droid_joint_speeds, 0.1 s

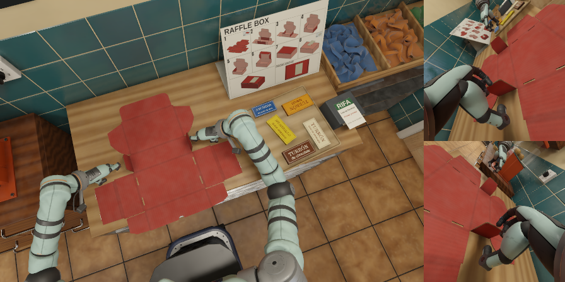R joints 44 34 -4 96 108 -110 -1, 535 -181 90, 6 13 -99, 35 92 14, 29, tips 13 11 91, 13 68 91, 5 37 63. L joints 45 46 -18 100 107 -90 -1, 525 166 88, 6 -13 -99, -40 91 -14, 29, tips 13 -11 91, 13 -68 91, 5 -36 63. Torso joints 230. Base. Camera 256 -112 1010, 28 -10 -95, -33 -94 1

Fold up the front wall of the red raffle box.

[-0.56, 0.31, 0.36, 0.33, 0.37, -0.10, -0.17, 0.64, 0.000, 0.000, 0.000, 0.000, 0.000, 0.000, 0.000, 0.000, 0.000, -0.67, 0.36, 0.42, 0.37, 0.27, 0.02, -0.28, 0.65, 0.000, 0.000, 0.000, 0.000, 0.000, 0.000, 0.000, 0.000, 0.000, 0.002, 0.000, 0.000, 0.00]
